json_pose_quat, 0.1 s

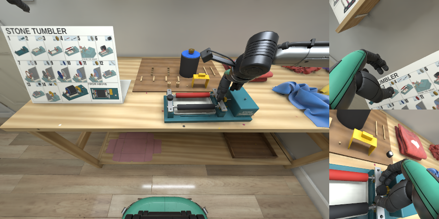R 527 -221 81, -1 0 -100, 90 -45 -1, 32, tips 15 22 124, 24 69 125, 6 69 125, -10 42 58, -21 40 53. L 574 336 353, 48 9 -87, -86 -15 -49, 38, tips 15 -20 125, 24 -73 125, 6 -73 125, -10 -40 66, -21 -39 59. Base. Head 0 34. Camera 200 0 375, 65 0 -76, 0 -100 0
{"right": {"position": [0.527, -0.221, 0.081], "rotation": [0.004, -0.850, -0.527, 0.003], "gripper": 0.032, "thumb": [0.015, 0.022, 0.124], "index": [0.024, 0.069, 0.125], "middle": [0.006, 0.069, 0.125], "ring": [-0.010, 0.042, 0.058], "little": [-0.021, 0.040, 0.053]}, "left": {"position": [0.574, 0.336, 0.353], "rotation": [0.197, -0.742, 0.621, -0.161], "gripper": 0.038, "thumb": [0.015, -0.020, 0.125], "index": [0.024, -0.073, 0.125], "middle": [0.006, -0.073, 0.125], "ring": [-0.010, -0.040, 0.066], "little": [-0.021, -0.039, 0.059]}, "base": [0.000, 0.000, 0.000], "head": [0.001, 0.600]}

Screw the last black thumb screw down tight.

{"right": {"position": [0.526, -0.220, 0.082], "rotation": [0.005, -0.710, -0.704, -0.002], "gripper": 0.033, "index": [0.024, 0.071, 0.126], "middle": [0.006, 0.071, 0.125], "ring": [-0.010, 0.040, 0.062], "little": [-0.022, 0.039, 0.057]}, "left": {"rotation": [0.197, -0.742, 0.621, -0.160], "middle": [0.006, -0.074, 0.125]}}
